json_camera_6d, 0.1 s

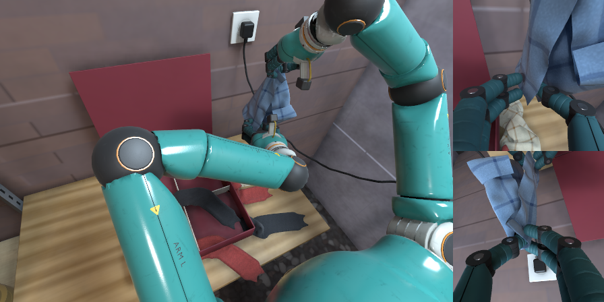R 118 -194 524, -22 1 98, -97 5 -22, 0, tips 0 -9 145, 12 2 147, -12 1 145. L 87 -75 644, -18 -52 84, 98 -7 17, 13, tips 0 15 146, 12 -16 147, -12 -15 147. Base. Camera 1447, 8 -65 -75
{"right": {"position": [0.118, -0.194, 0.524], "rotation": [0.047, 0.999, -0.003, -0.975, 0.045, -0.219], "gripper": 0.000, "thumb": [0.000, -0.009, 0.145], "index": [0.012, 0.002, 0.147], "middle": [-0.012, 0.001, 0.145]}, "left": {"position": [0.087, -0.075, 0.644], "rotation": [0.029, -0.851, -0.524, 0.983, -0.069, 0.167], "gripper": 0.013, "thumb": [0.000, 0.015, 0.146], "index": [0.012, -0.016, 0.147], "middle": [-0.012, -0.015, 0.147]}, "base": [0.000, 0.000, 0.000]}

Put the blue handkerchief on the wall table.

{"right": {"position": [0.118, -0.194, 0.524], "rotation": [0.047, 0.999, -0.003, -0.975, 0.045, -0.219], "gripper": 0.000, "thumb": [0.000, 0.006, 0.138], "index": [0.012, -0.011, 0.141], "middle": [-0.012, -0.008, 0.141]}, "left": {"position": [0.087, -0.075, 0.644], "rotation": [0.029, -0.851, -0.524, 0.983, -0.070, 0.167], "gripper": 0.003, "thumb": [0.000, 0.009, 0.146], "index": [0.012, -0.011, 0.147], "middle": [-0.012, -0.009, 0.147]}, "base": [0.000, 0.000, 0.000]}
